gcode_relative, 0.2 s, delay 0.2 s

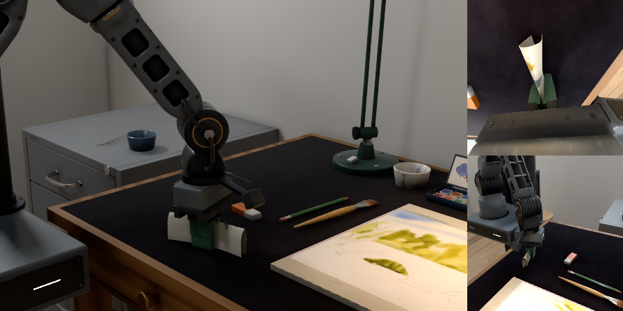R 254 366 12, 1 0 -100, 31 -95 0, 2. Camera 1074 -326 500, -70 64 -31, 68 74 0

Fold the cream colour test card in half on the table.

G91 G1 X-0.7 Y1.7 Z2.0 A-6.4 B-2.0 C0.0 S4.7
